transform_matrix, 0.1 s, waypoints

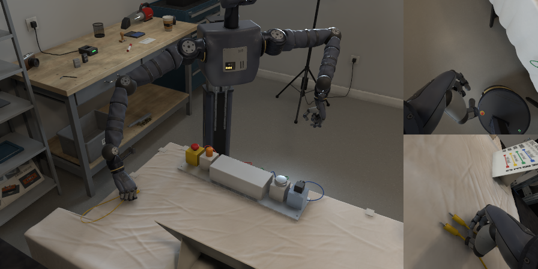R 463 -601 -1, 0 -14 -99, 85 53 -8, 0, tips 18 38 107, 19 52 108, 6 44 68, -10 40 60, -21 40 55. L 304 343 124, -30 -55 -78, -48 -62 62, 11, tips 17 -29 106, 17 -66 108, 6 -43 74, -10 -40 66, -22 -39 60. Base. Camera 1637 -622 1081, -80 24 -55, 29 96 0
right matrix: -0.532 0.847 -0.002 0.463 0.838 0.526 -0.144 -0.601 -0.121 -0.078 -0.990 -0.001; gripper: 0.000; thumb: 0.018 0.038 0.107; index: 0.019 0.052 0.108; middle: 0.006 0.044 0.068; ring: -0.010 0.040 0.060; little: -0.021 0.040 0.055
left matrix: 0.823 -0.483 -0.300 0.304 -0.563 -0.619 -0.547 0.343 0.078 0.619 -0.782 0.124; gripper: 0.011; thumb: 0.017 -0.029 0.106; index: 0.017 -0.066 0.108; middle: 0.006 -0.043 0.074; ring: -0.010 -0.040 0.066; little: -0.022 -0.039 0.060
base: 0.000 0.000 0.000

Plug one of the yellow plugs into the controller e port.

right matrix: -0.533 0.846 -0.003 0.468 0.838 0.527 -0.140 -0.604 -0.117 -0.077 -0.990 0.001; thumb: 0.018 0.045 0.103; index: 0.020 0.045 0.104; middle: 0.006 0.044 0.066; ring: -0.010 0.040 0.059; little: -0.021 0.040 0.054
left matrix: 0.820 -0.483 -0.306 0.304 -0.567 -0.618 -0.544 0.342 0.073 0.620 -0.781 0.124; little: -0.021 -0.039 0.059
